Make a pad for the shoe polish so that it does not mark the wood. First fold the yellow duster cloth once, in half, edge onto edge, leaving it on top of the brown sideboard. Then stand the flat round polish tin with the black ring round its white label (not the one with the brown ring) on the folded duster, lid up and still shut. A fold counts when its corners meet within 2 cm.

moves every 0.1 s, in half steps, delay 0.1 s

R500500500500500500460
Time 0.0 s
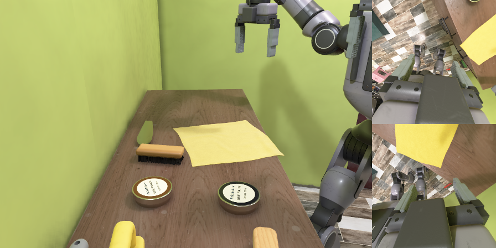C522 R549540466500600500431500573094e575487534 L588530387500600501431499572094e655488361

R498516502500490500460
R497538507500472500460
R494566511500454500500
R493586516500440500460
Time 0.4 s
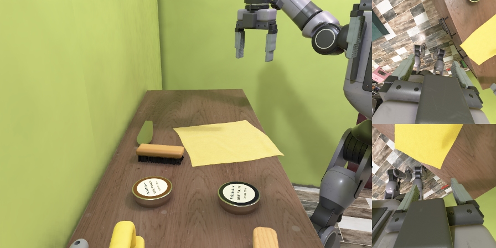C522 R549546467500600500422500563068e573490535 L588530387500600501431499572094e655488361

R493596518500434500476
R493598518500430500500
R491596518500430500500e476578523
R491594518500432500500e488562521
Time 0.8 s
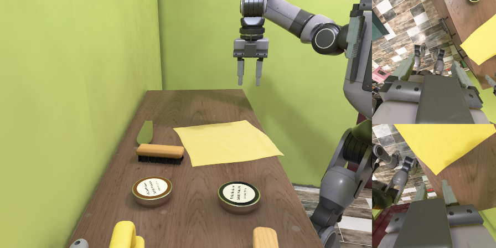C522 R547566471500600500402500519030e565506540 L588530387500600501431499572094e655488361

R495582515500442500500
R496562513500456502500
R498538509500472502500
hold
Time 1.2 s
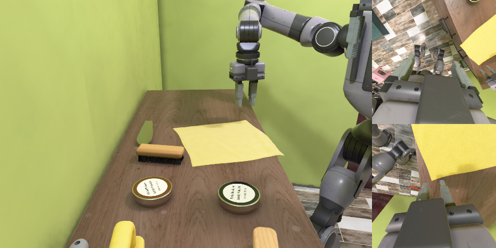C522 R546581474500600500402500480030e563516543 L588530387500600501431499572094e655488361

R500502500500498500500
hold
hold
R498512500
R494532501500500502500
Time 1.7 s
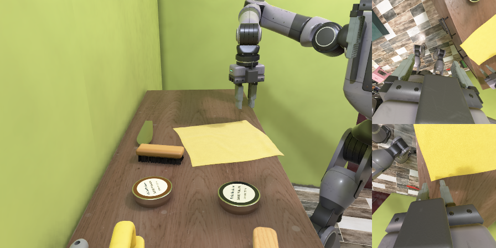C522 R546582474500600500403500478030e563516543 L588530387500600501431499572094e655488361

R494544501
R494544503498500502500
R496536501
R498530500
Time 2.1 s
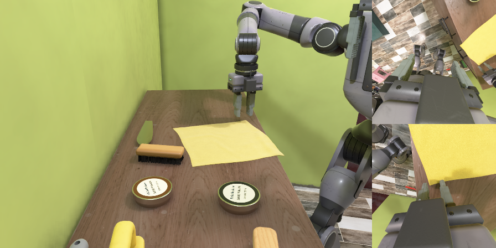C522 R545590474499600500402499478030e562518543 L588530387500600501431499572094e655488361

R500526500
R500524502
R500518502
R500520502
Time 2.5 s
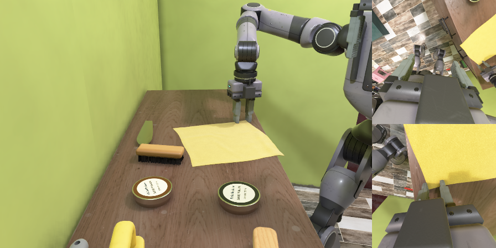C522 R544594474498600499403498478030e561520542 L589530387500600501431499572094e655488361

hold
hold
R500512500502500500490
R498506500502500500490
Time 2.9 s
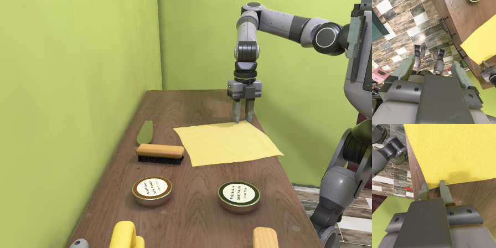C522 R544594474499600499403498478030e561520542 L589530387500600501431499572094e655488361

R496504499500500500490
R492504499500500502490
R489504498500500502490
R489504498500500500490
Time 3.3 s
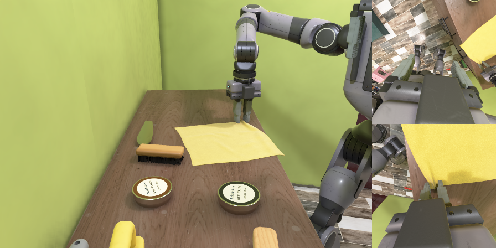C522 R543594474499600499403499477021e561521542 L588530387500600501431499572094e655488361

R489504498500500500490
R490504500500500500493
R492504499500500502494
R496504501500502502494
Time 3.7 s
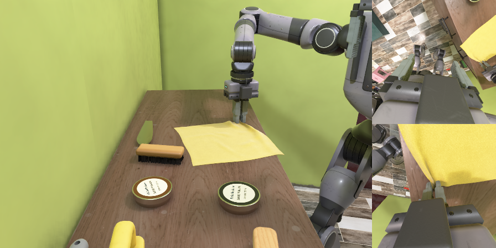C522 R542594473499600499403499477011e560523542 L588530387500600501431499572094e655488361

R500504500500502500494
hold
hold
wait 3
R490476500
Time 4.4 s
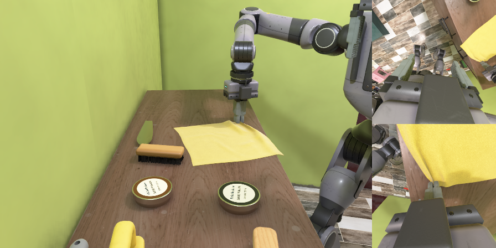C522 R541594473498600499402498478003e560523542 L588530387500600501431499572094e655488361

R479450496502498498500
R466436492
R458440491500500498500e478604482
R448444491e469634463
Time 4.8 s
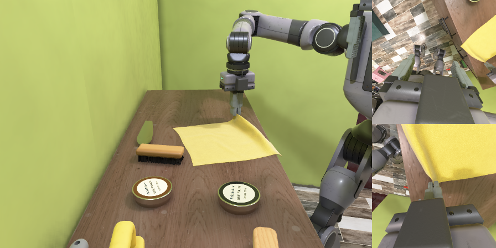C522 R537586472499600500403499477003e559527542 L588530387500600501431499572094e655488361

R433448488e459618434
R421458480502500500500e456564427
R415480479e461526434
R415502481e470506449
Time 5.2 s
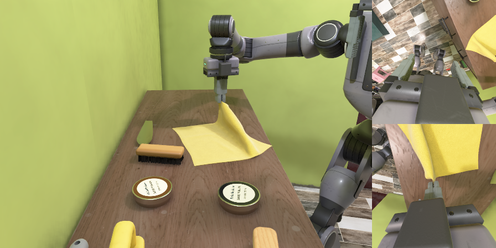C522 R524575470500600499402500478003e551549531 L588530387500600501431499572094e655488361

R428516485e479494465
R449518489e485490476
R473512495e494494491
hold
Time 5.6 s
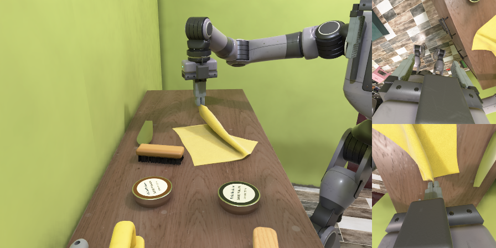C522 R509577466501600500402501478003e546549522 L588530387500600501431500572094e655488361

hold
hold
hold
hold
R484514499501496496500e494500487
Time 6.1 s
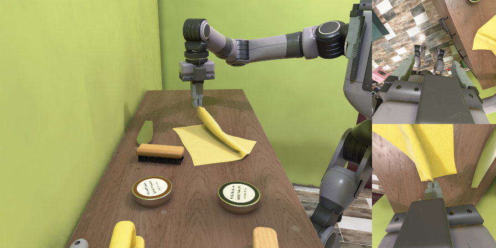C522 R508578466500600500402500478003e546548522 L588530387500600501431499572094e655488361

R467528496502492491500e490498477
R454540494502490489500e484494466
R452542495502490489500e482498459
R458538495502494489500
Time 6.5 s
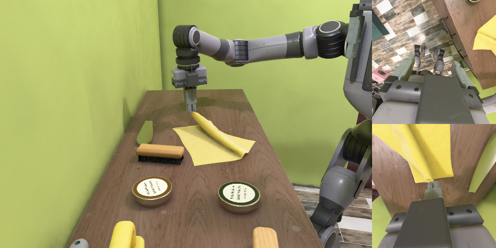C522 R502583465505600501404506474003e544548518 L588530387500600501431500572094e655488361

R469536496502496491500
R475534494503498495500
R481528495503498495527
R489516496502500498500
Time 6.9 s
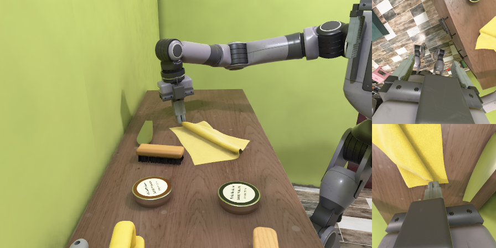C522 R495590464512599504405513470003e542549509 L588530387500600501431500572094e655488361

R496506499
hold
hold
hold
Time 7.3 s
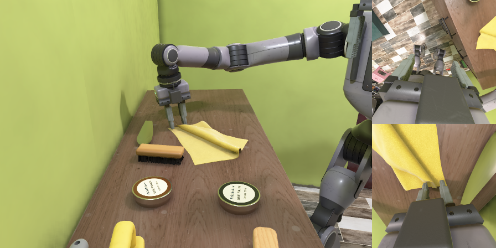C522 R493592464513599504406514470030e541550507 L588530387500600501431499572094e655488361

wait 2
R500476498499500504500
R501452496498500509500
R523444484496498511500
R553458468496496509500e506482531
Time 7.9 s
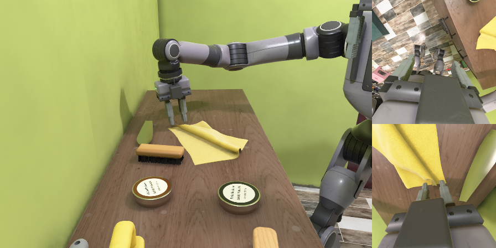C522 R493588463510599503405511470030e541549508 L588530387500600501431499572094e655488361

R574476458497494507500e508488531
R583490452499494504500e505498517
R588498449498494502500e503506506
R589500451498494500500e500496502
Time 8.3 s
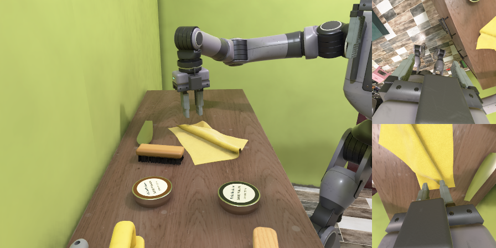C522 R507581456504600502406504467030e542547514 L588530387500600501431500572094e655488361

R589500451498494500500e497492496
R589498451498496500500e495502485
R587498452498494502500e494504477
R581498455e491496473
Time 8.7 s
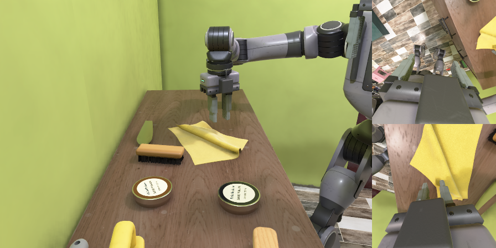C522 R526581446502600501407502463030e542546513 L588530387500600501431500572094e655488361

R568500463498496500500e492494477
R550500473498496500500
R526500485
hold
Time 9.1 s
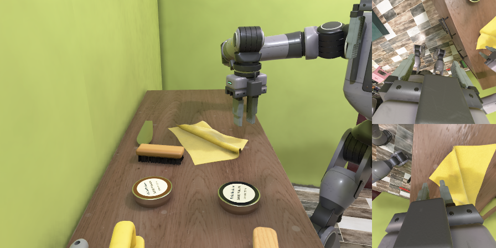C522 R540581438500600500408500460030e541546508 L588530387500600501431500572094e655488361

hold
hold
R501526504500508500500
R499550508500514502500
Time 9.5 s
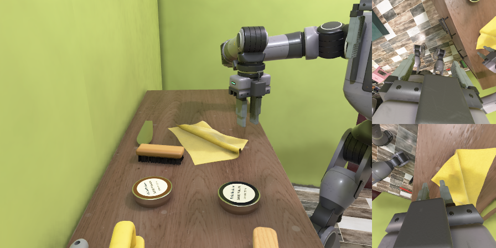C522 R541581437500600499408500460030e540546507 L588530387500600501431499572094e655488361

R500556510500514502500
R501546506498510502500
R500538502
R500530500
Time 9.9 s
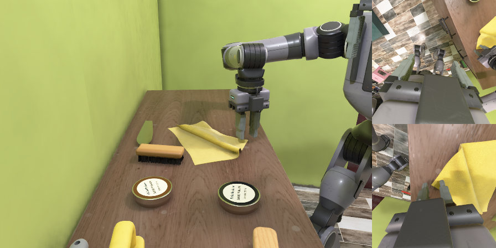C522 R541592439498600499405498468030e542549510 L588530387500600501431499572094e655488361

R500516500
R500506500
R500506500502500500490
hold
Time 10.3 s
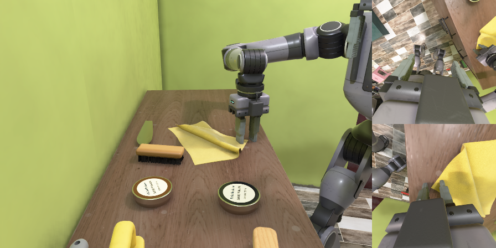C522 R541594439498600499405498469029e542550511 L588530387500600501431499572094e655488361

R498506500
hold
hold
hold
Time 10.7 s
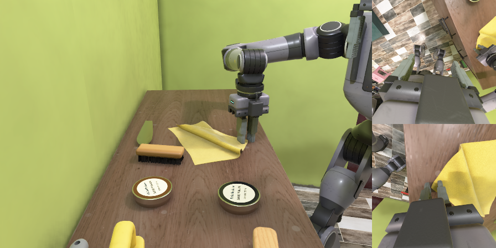C522 R541594438498600499405498469020e542550511 L588530387500600501431499572094e655488361

R500506500500500498490
R496506499
R494506499502500500495
R489506498502500500495
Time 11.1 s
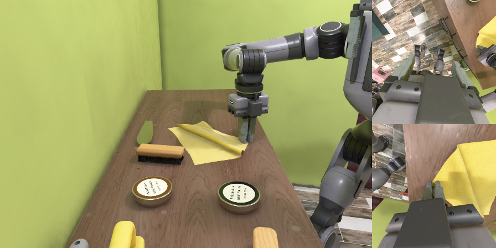C522 R540594438498600499405498469002e542550511 L588530387500600501431499572094e655488361

R489506498
R489506498
R491506498
hold
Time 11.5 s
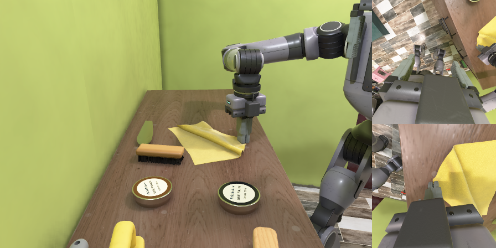C522 R539594438498600499405498469002e542550510 L588530387500600501431499572094e655488361

hold
hold
R493484495500494500500
R484460489502486498500
R473440476502476498500
